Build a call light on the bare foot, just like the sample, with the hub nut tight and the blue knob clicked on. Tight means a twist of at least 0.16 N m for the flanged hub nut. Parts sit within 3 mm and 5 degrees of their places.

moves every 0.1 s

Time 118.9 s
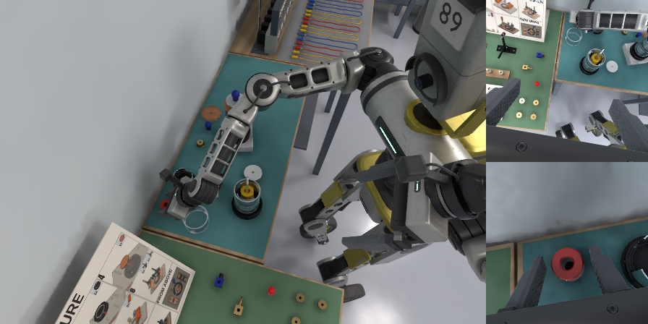C557 R439710347435574517524500597054e511637392 L544612300444581520534500594110e604602233

R500499500500500500471
hold
hold
hold
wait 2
R500491500
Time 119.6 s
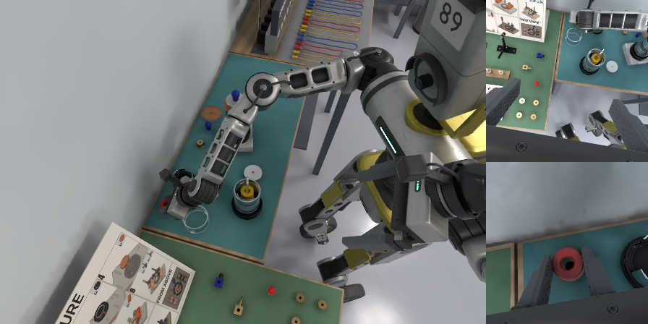C557 R439709347435575517524500597036e511637392 L544612300444580520534500594110e604602233

R501481502500502500500
R505472511500508500500
R511470521500515500500
R515472533500520500500
R518479540500522500500
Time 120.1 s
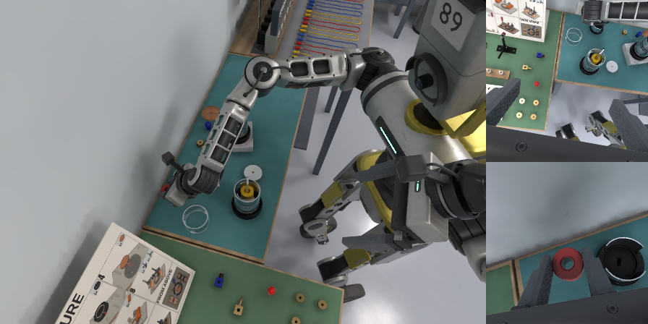C557 R442697353438574526539500592036e509628398 L544612300444580520534500594110e604602233

R519492542500521499500
R517504538501517499500
R511512524501510499500
R505514510500504500500
R502510503
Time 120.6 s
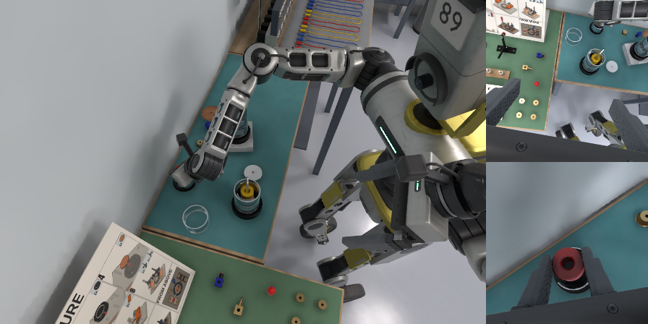C557 R449697371449575542563500577036e509626405 L544612300444580520534500594110e604602233

hold
hold
hold
R500507500
R500514500
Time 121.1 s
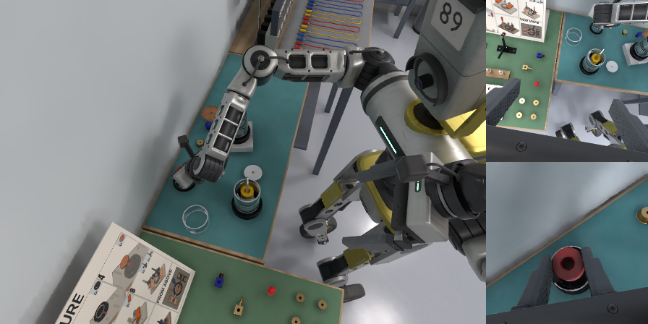C557 R450700371449575543564500577036e509628405 L544612300444580520534500594110e604602233

R500518500e499509493
R500518500e500507494
R500514500
R500510500
R500505500
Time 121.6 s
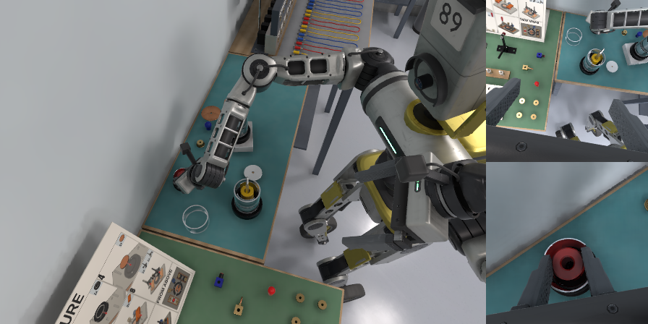C557 R450708371449575542564500577036e509632403 L544612300444581520534500594110e604602233

hold
hold
R500501500500500500514
R500501500500500500511
R500501500
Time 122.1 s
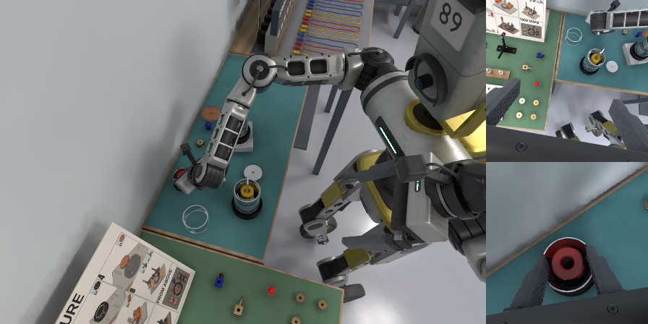C557 R450708371448574543563500577047e509632403 L544612300444581520534500594110e604602233

hold
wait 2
R501490500
R502481499500500499500
R503476491499498498500
R506478479497494496523
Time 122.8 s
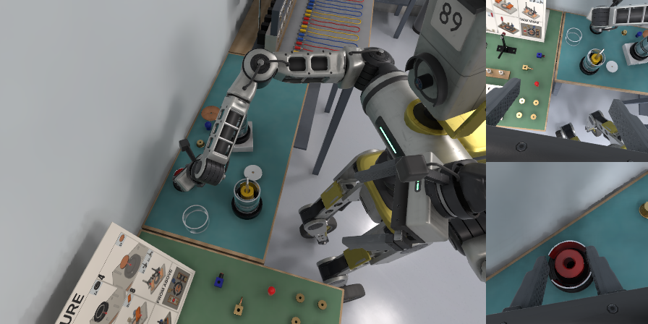C557 R450701370449575541563499578047e509628404 L544612300444580520534500594110e604602233

R511484466494488492500
R514491457493483489540
R515496453493481488500
R516500453493481487500
R516505456494484488500
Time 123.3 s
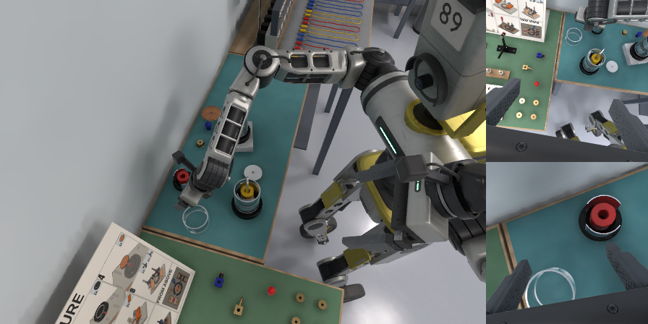C557 R458697347457588518537499593092e509626401 L544612300444580520534500594110e604602233

R514509461496487490500
R509513475498492494500
R505515489499497498500
R501510497
hold
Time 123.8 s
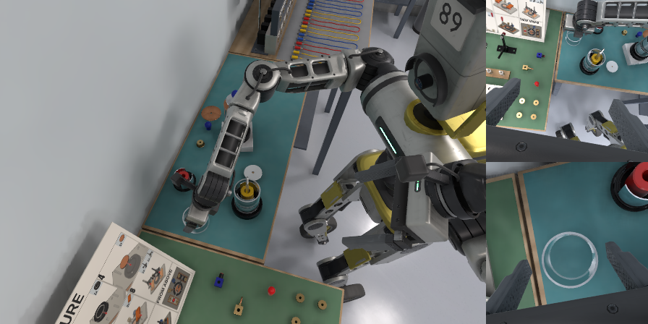C557 R463703336464593509524500597092e510631394 L544612300444581520534500594110e604602233

R500500500
hold
R500501500
R501507501
R502514501
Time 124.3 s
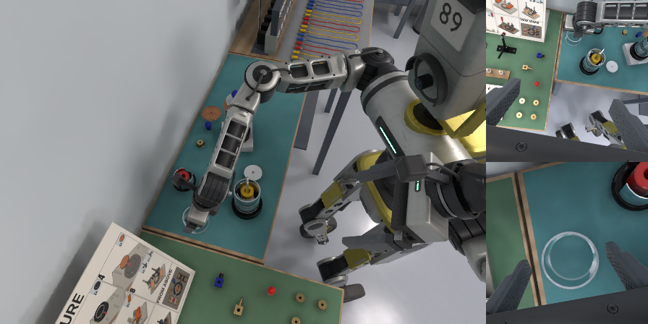C557 R463703336464593509524500597092e510631394 L544612300444580520534500594110e604602233

R501516501
R501514500
R501508500
hold
hold
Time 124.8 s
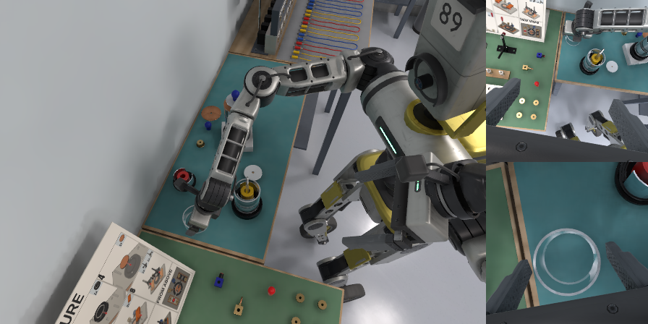C557 R463709336464593509524500597092e510635394 L544612300444580520534500594110e604602233

R500500500500500500471
hold
hold
hold
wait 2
R500491501
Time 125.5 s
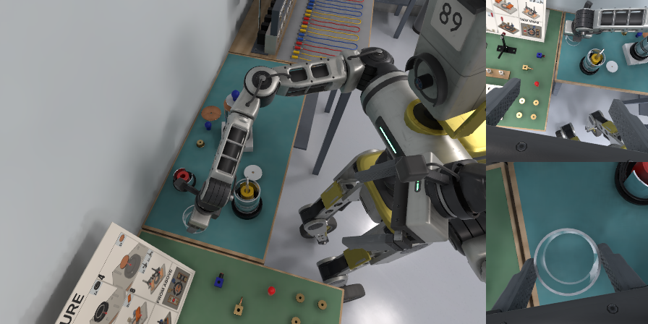C557 R463709336464593509524500597074e510635394 L544612300444580520534500594110e604602233

R499480503
R496472512
R492469523e498478523
R488472534e498479529
R485479540
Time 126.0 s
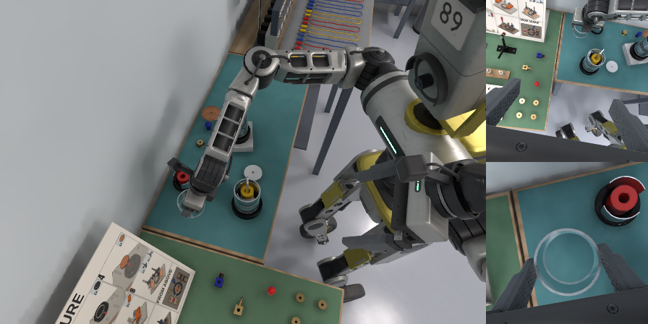C557 R460696345463593509524500597074e509625403 L544612300444580520534500594110e604602233

R483487544
R482493545
R483502543
R486510538
R492515523
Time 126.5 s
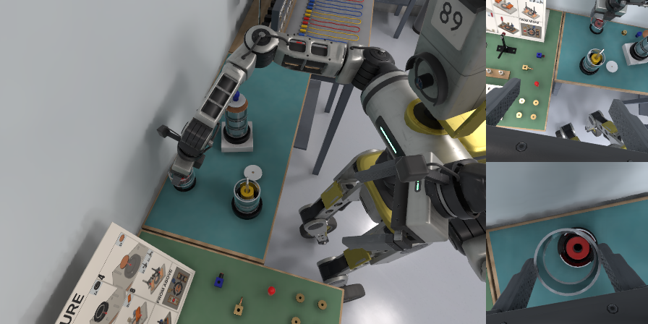C557 R451694368464593509524500597074e510624421 L544612300444580520534500594110e604602233

R497516509
R499510501
hold
R500500500
hold
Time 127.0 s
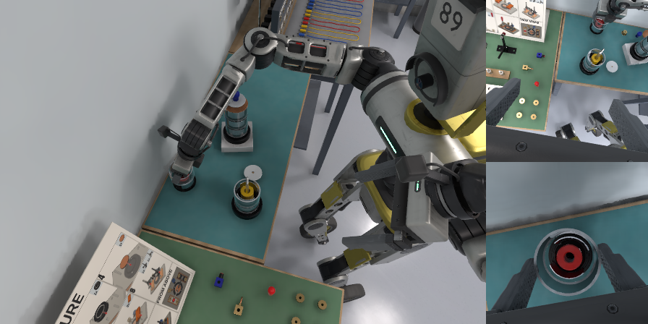C557 R450699370464593509524500597074e510627422 L544612300444580520534500594110e604602233

R500501500
R500507499
R500513499
R500517500
R501518500
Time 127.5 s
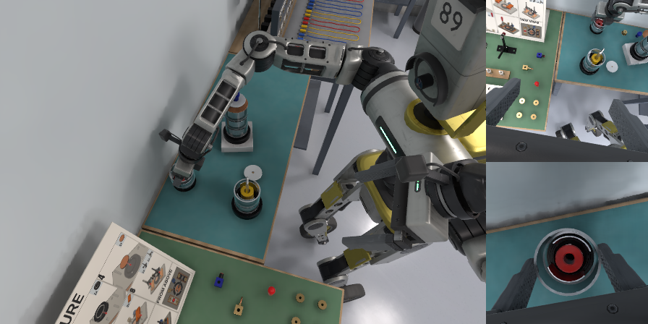C557 R450703370464593509524500597074e510629421 L544612300444580520534500594110e604602233

R501515500
R501510499
R501505499
hold
R500502500
hold
R500500500
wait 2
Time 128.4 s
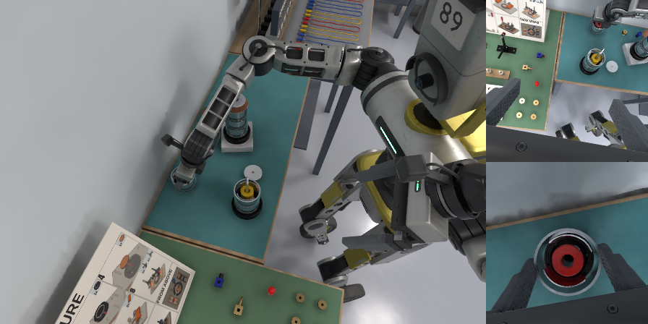C557 R450708370464593509524500597074e509632420 L544612300444581520534500594110e604602233

hold
R500500500500500500514
hold
hold
hold
R499508500500500500503
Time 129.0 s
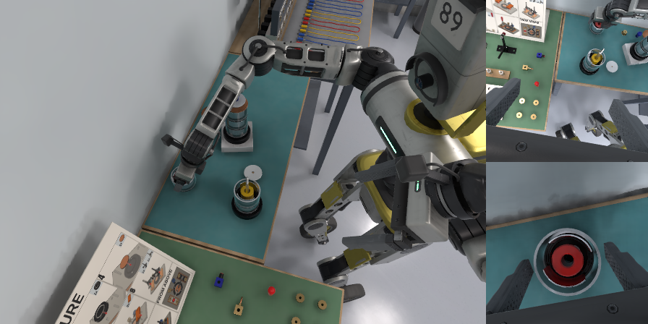C557 R450708370464593509524500597088e509632420 L544612300444580520534500594110e604602233

R498516501
R498518501
R499514501
hold
R500502500
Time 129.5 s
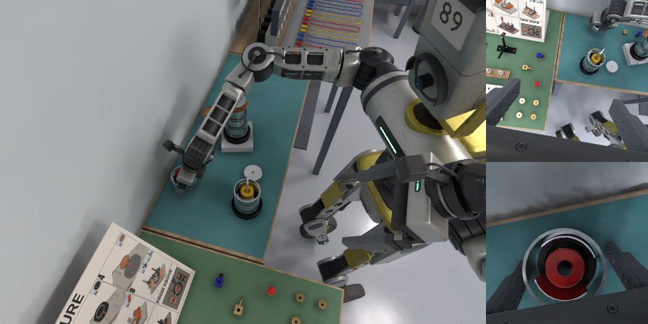C557 R450715370464593509525500597091e509636419 L544612300444580520534500594110e604602233

hold
R500500500500500500472
hold
R500500500
hold
hold
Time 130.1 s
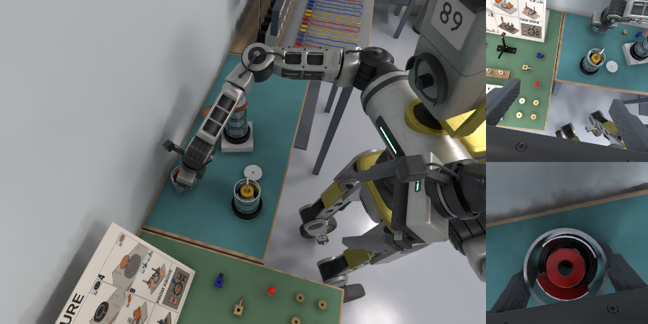C557 R450715370464593509525500597075e509636419 L544612300444580520534500594110e604602233

hold
R500493500
R500485500500499500500
R501478499500495500500
R502477499500491500500
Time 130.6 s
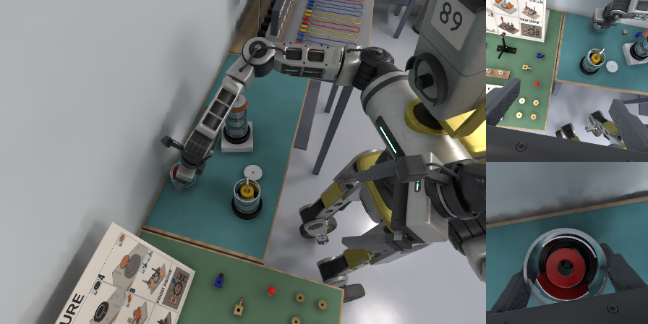C557 R450708370463593507519500598075e509633421 L544612300444580520534500594110e604602233

R502479498500488500500
R503482498500485500500
R503484497500483500500
R504485497500482500500
R505485497500482500500
